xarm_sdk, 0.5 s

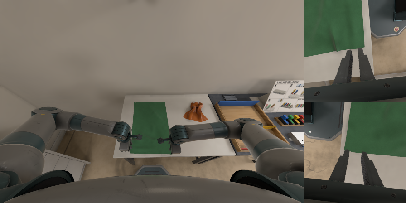R 312 -124 93, 5 0 -100, 100 2 5, 30. L 319 150 88, 0 0 -100, -100 -2 0, 15. Base. Head 0 52. Camera 130 0 818, 61 0 -79, 0 -100 0
right.set_servo_cartesian([312.4, -124.4, 93.0, 177.3, 0.1, 90.9])
right.set_gripper_position(199)
left.set_servo_cartesian([319.0, 150.1, 87.8, 179.8, 0.1, -88.9])
left.set_gripper_position(101)
base.move(0.0, 0.0, 0.0)
head.move(-0.1, 52.0)

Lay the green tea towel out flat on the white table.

right.set_servo_cartesian([312.3, -124.2, 93.4, 177.3, 0.1, 90.9])
left.set_servo_cartesian([319.2, 145.3, 50.5, 179.9, 0.1, -88.9])
base.move(0.1, 0.0, 0.0)
head.move(0.0, 52.0)
